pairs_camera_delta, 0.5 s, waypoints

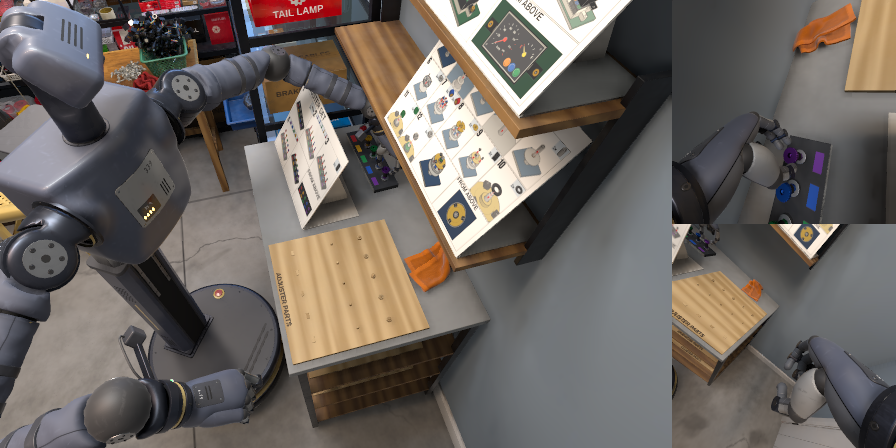R -172 294 689, 1 58 81, 93 -31 21, 11, tips 17 28 107, 17 66 108, 6 43 74, -10 40 66, -21 39 60. L 169 -191 1373, -12 52 85, -87 -47 17, 29, tips 15 -25 124, 24 -69 125, 6 -69 125, -10 -41 60, -22 -42 54. Base. Camera 1082, -1 -58 -81

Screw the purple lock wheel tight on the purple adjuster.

R: position x=+1 y=+0 z=+1 grip=+1 thumb thumb_x=+0 thumb_y=+0 thumb_z=+0 index index_x=+0 index_y=+0 index_z=+0 middle middle_x=+0 middle_y=+0 middle_z=-1 ring ring_x=+0 ring_y=+0 ring_z=+0 little little_x=+0 little_y=+0 little_z=-1 | L: position x=+0 y=+1 z=+0 rotation rx=-0.5 ry=-24.6 rz=-34.4 grip=+1 thumb thumb_x=+0 thumb_y=+0 thumb_z=+0 index index_x=+0 index_y=+0 index_z=+0 middle middle_x=+0 middle_y=+0 middle_z=+0 ring ring_x=+0 ring_y=+2 ring_z=+5 little little_x=+1 little_y=+1 little_z=+4 | base forward=+0 left=+0 turn_left=+0.0
